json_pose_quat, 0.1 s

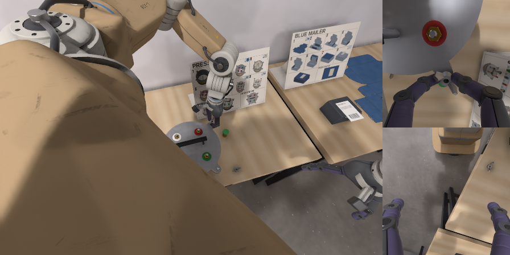R 399 -93 318, 0 0 -100, 0 100 0, 126, tips 0 -74 146, 0 74 147. L 341 317 176, 0 0 -100, 23 97 0, 13, tips 0 15 145, 0 -15 146. Base. Head 55 60. Camera 55 57 780, 28 41 -87, 82 -57 0
{"right": {"position": [0.399, -0.093, 0.318], "rotation": [0.001, 0.000, -1.000, 0.001], "gripper": 0.126, "thumb": [0.000, -0.074, 0.146], "index": [0.000, 0.074, 0.147]}, "left": {"position": [0.341, 0.317, 0.176], "rotation": [0.001, 0.115, 0.993, 0.002], "gripper": 0.013, "thumb": [0.000, 0.015, 0.145], "index": [0.000, -0.015, 0.146]}, "base": [0.000, 0.000, 0.000], "head": [0.959, 1.046]}

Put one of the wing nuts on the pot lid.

{"right": {"rotation": [0.000, 0.000, -1.000, 0.001]}, "left": {"gripper": 0.000, "thumb": [0.000, 0.010, 0.143], "index": [0.000, -0.008, 0.143]}}
